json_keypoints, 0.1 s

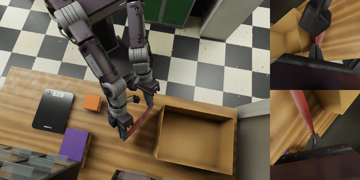R 718 -272 132, 56 -29 -77, 82 26 51, 8. L 663 -92 129, 55 -12 -83, -82 -26 -50, 2. Camera 740 -224 864, -22 15 -96, 56 83 0
{"right": {"points": [650.6, -237.9, 224.8, 706.9, -275.8, 124.8, 729.8, -268.7, 138.9]}, "left": {"points": [597.8, -77.2, 228.3, 654.1, -94.7, 123.2, 672.3, -88.9, 134.3]}}

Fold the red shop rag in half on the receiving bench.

{"right": {"points": [634.8, -243.8, 209.8, 682.1, -284.2, 106.2, 706.4, -276.8, 118.3]}, "left": {"points": [582.3, -82.5, 214.4, 630.1, -102.1, 105.5, 648.3, -96.4, 114.5]}}
